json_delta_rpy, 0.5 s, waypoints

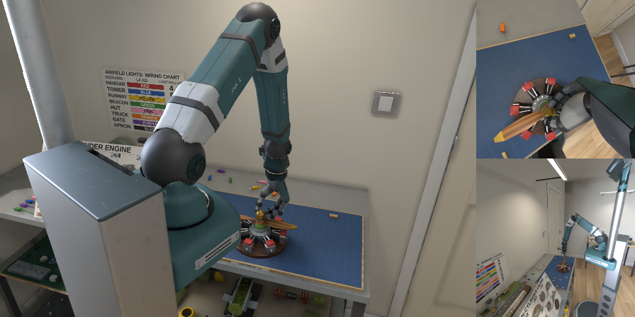R 451 90 129, -44 41 -80, 58 -55 -60, 21, tips 15 29 124, 24 63 125, 7 66 126. Base. Camera -277 -458 794, 66 59 -47, 66 -75 -1

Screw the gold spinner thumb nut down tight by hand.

{"arm": {"position": {"x": -8.3, "y": -1.0, "z": -1.6}, "rotation": {"roll": -0.2, "pitch": 0.2, "yaw": -62.2}, "grip": 0.06, "thumb": {"thumb_x": 1.2, "thumb_y": 6.5, "thumb_z": -1.3}, "index": {"index_x": -0.6, "index_y": -2.0, "index_z": -0.7}, "middle": {"middle_x": -0.2, "middle_y": -5.5, "middle_z": -1.6}}}
